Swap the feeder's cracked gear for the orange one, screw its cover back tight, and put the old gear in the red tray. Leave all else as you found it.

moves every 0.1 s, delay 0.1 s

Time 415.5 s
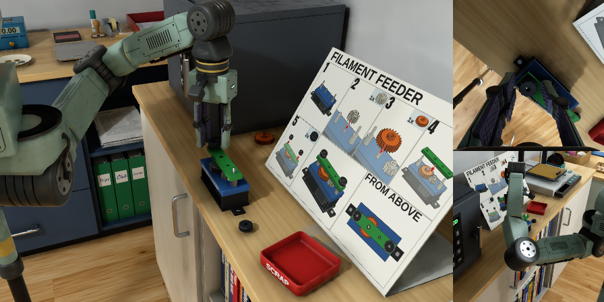C529 R494608457501600498589498455038e426588502

R500500500500523500500
R500500500500523500500
R500500500500523500500
R500500500501524500500
R500500500501523499500
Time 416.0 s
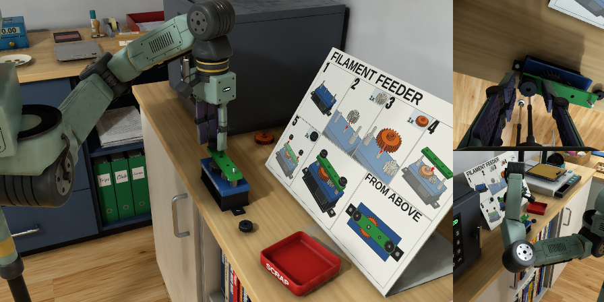C529 R494608457501600498561498421038e428592502

R500500500500521499500
R500500500500513500500
hold
hold
hold
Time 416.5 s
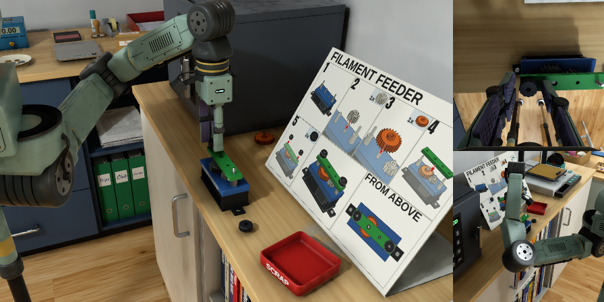C529 R494608457501600498535498406038e428591502

R499500500
hold
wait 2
R500500500500500500462
hold
hold
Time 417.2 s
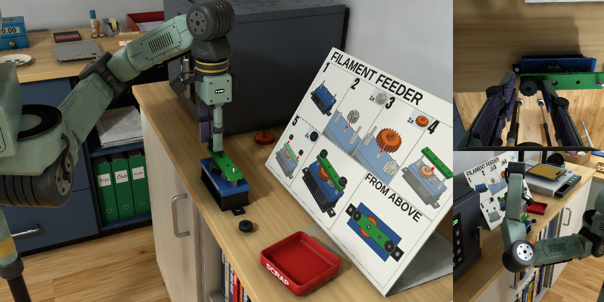C529 R494608457501600498535498406037e428591502

hold
hold
hold
hold
hold
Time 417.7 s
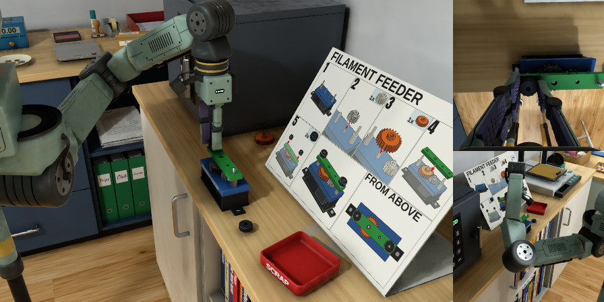C529 R494608457501600498535498406024e428591502

R500500500
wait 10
R500500500500500500500
hold
hold
hold
hold
hold
hold
R500500500500492500500
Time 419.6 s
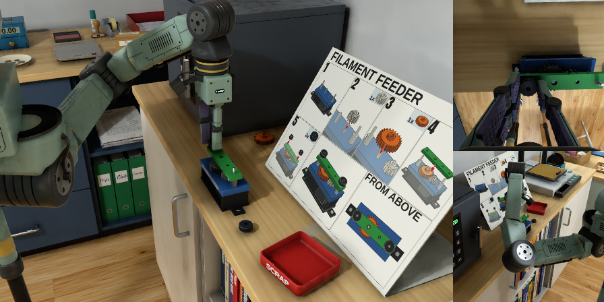C529 R494608457501600498535498407024e428591502

R500500500500478500500
R500500500500468500500
R501500500500465501500
R501500500499465501500
R500500500500465501500
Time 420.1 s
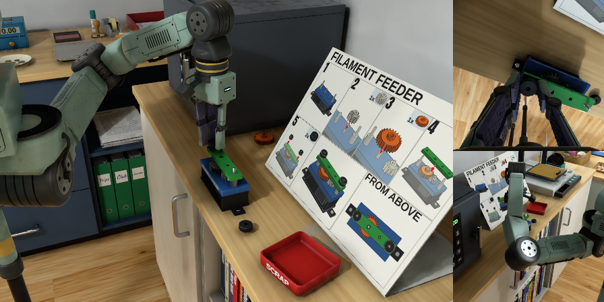C529 R494608457501600498575498433024e424586502

R500500500500464500500
R500500500500465501500
R501500500500464501500
R500500500500464501500
R500500500500464501500
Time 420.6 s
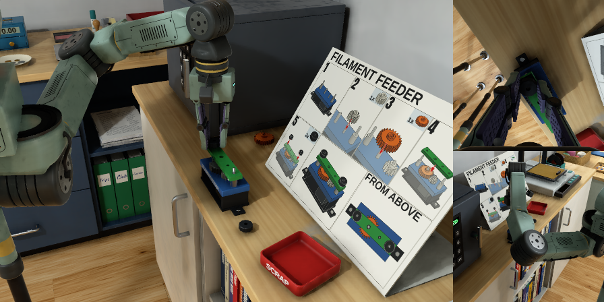C529 R494608457501600499600499494024e419577500

R500500500500465501500
R500500500500472501500
R500500500500486501500
hold
hold
